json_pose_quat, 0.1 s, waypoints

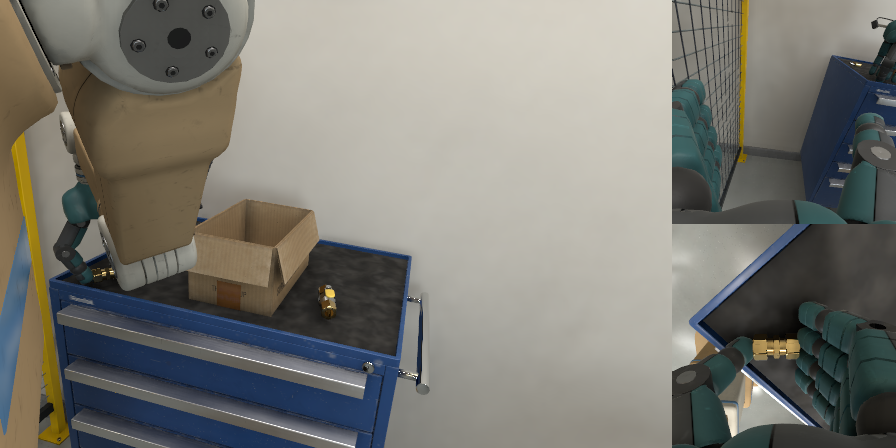R 597 -241 992, 3 -7 -100, 12 -99 7, 46, tips 0 -46 181, 43 26 186, 14 26 186, -14 26 186, -43 26 186. L 563 336 995, 70 -71 -7, -69 -70 18, 156, tips 0 97 180, 43 -93 183, 14 -93 183, -14 -93 183, -43 -93 183. Camera -247 -195 1381, 78 -54 -32, -53 -84 11
{"right": {"position": [0.597, -0.241, 0.992], "rotation": [0.036, 0.997, 0.061, 0.014], "gripper": 0.046, "thumb": [0.000, -0.046, 0.181], "index": [0.043, 0.026, 0.186], "middle": [0.014, 0.026, 0.186], "ring": [-0.014, 0.026, 0.186], "little": [-0.043, 0.026, 0.186]}, "left": {"position": [0.563, 0.336, 0.995], "rotation": [0.320, 0.698, -0.219, 0.602], "gripper": 0.156, "thumb": [0.000, 0.097, 0.180], "index": [0.043, -0.093, 0.183], "middle": [0.014, -0.093, 0.183], "ring": [-0.014, -0.093, 0.183], "little": [-0.043, -0.093, 0.183]}}

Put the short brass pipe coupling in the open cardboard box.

{"right": {"position": [0.597, -0.242, 1.007], "rotation": [0.036, 0.997, 0.061, 0.016], "gripper": 0.031, "thumb": [0.000, -0.028, 0.177], "index": [0.043, 0.019, 0.184], "middle": [0.014, 0.019, 0.184], "ring": [-0.014, 0.019, 0.184], "little": [-0.043, 0.019, 0.184]}, "left": {"rotation": [0.319, 0.698, -0.220, 0.602]}}
